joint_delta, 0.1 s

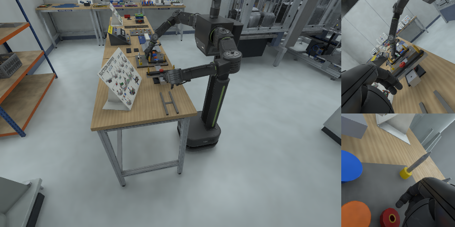R joints 92 76 -125 94 114 -23 -38, 482 -390 919, 0 0 -100, 82 57 0, 27, tips 13 12 104, 13 66 105, 5 37 63, -8 34 55, -18 33 51. L joints 81 77 -91 82 147 -80 -95, 445 354 1070, 0 -34 -94, -1 94 -34, 52, tips 13 -7 105, 20 -71 106, 6 -72 105, -9 -34 55, -18 -33 50. Torso joints 808. Base. Camera 655 1177 1595, -19 -71 -67, -97 23 2

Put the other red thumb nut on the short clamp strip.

R487495503493511508488501t500500500i500500500m500500500r500500499l500500500 L500500500500500500500501t500500500i500500500m500500500r500500500l500500500 B500500500
